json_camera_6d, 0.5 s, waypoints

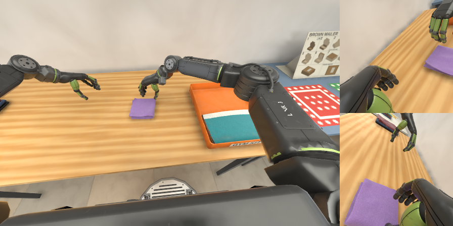R -112 -94 615, -13 65 75, -96 -26 6, 51, tips 15 14 124, 21 80 125, 4 80 125, -13 81 121, -28 82 109. L -401 -106 580, 23 64 73, -44 74 -51, 62, tips 15 -9 125, 21 -85 126, 4 -85 125, -13 -86 122, -27 -84 110. Base. Head -5 52. Camera 527, 0 -61 -79
{"right": {"position": [-0.112, -0.094, 0.615], "rotation": [-0.238, 0.711, -0.662, -0.963, -0.263, 0.064], "gripper": 0.051, "thumb": [0.015, 0.014, 0.124], "index": [0.021, 0.080, 0.125], "middle": [0.004, 0.080, 0.125], "ring": [-0.013, 0.081, 0.121], "little": [-0.028, 0.082, 0.109]}, "left": {"position": [-0.401, -0.106, 0.580], "rotation": [0.869, 0.204, -0.451, -0.439, 0.738, -0.512], "gripper": 0.062, "thumb": [0.015, -0.009, 0.125], "index": [0.021, -0.085, 0.126], "middle": [0.004, -0.085, 0.125], "ring": [-0.013, -0.086, 0.122], "little": [-0.027, -0.084, 0.110]}, "base": [0.000, 0.000, 0.000], "head": [-0.089, 0.906]}

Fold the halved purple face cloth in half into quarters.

{"right": {"position": [-0.150, -0.095, 0.631], "rotation": [-0.486, 0.648, -0.586, -0.868, -0.434, 0.240], "gripper": 0.050, "thumb": [0.015, 0.015, 0.124], "index": [0.021, 0.080, 0.125], "middle": [0.004, 0.079, 0.125], "ring": [-0.013, 0.080, 0.121], "little": [-0.027, 0.082, 0.109]}, "left": {"position": [-0.401, -0.106, 0.580], "rotation": [0.869, 0.204, -0.452, -0.439, 0.738, -0.512], "gripper": 0.062, "thumb": [0.015, -0.008, 0.125], "index": [0.021, -0.086, 0.126], "middle": [0.004, -0.085, 0.125], "ring": [-0.013, -0.086, 0.122], "little": [-0.027, -0.088, 0.109]}, "base": [0.000, 0.000, 0.000], "head": [-0.089, 0.906]}
